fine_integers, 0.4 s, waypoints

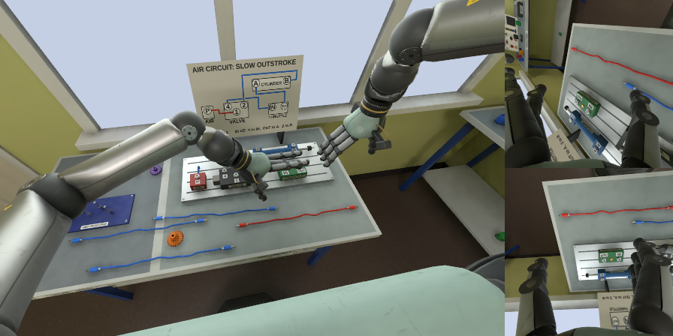R 466 -357 270, 0 0 -100, 0 100 0, 126, tips 0 -75 145, 23 74 147, 0 74 147, -23 74 147. L 456 -158 189, -10 -70 -70, -19 71 -68, 126, tips 0 76 145, 23 -102 129, 0 -74 147, -23 -102 129. Base. Camera 130 -15 700, 61 -11 -79, -18 -98 0
46637,-35698,26967,0,-31400,-35,12610,0,-7530,14509,2303,7363,14674,0,7363,14674,-2303,7363,14674,45626,-15847,18851,2069,-27531,11250,12610,0,7556,14498,2303,-10248,12935,0,-7408,14653,-2303,-10247,12936,0,0,0

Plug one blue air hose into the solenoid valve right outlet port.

46630,-35677,26953,-1,-31409,-22,12610,0,-7528,14510,2303,7360,14675,0,7360,14675,-2303,7360,14675,46540,-15628,14028,10116,-23841,10172,12610,0,7576,14485,2303,-10283,12913,0,-7409,14652,-2303,-10283,12913,-14,8,0
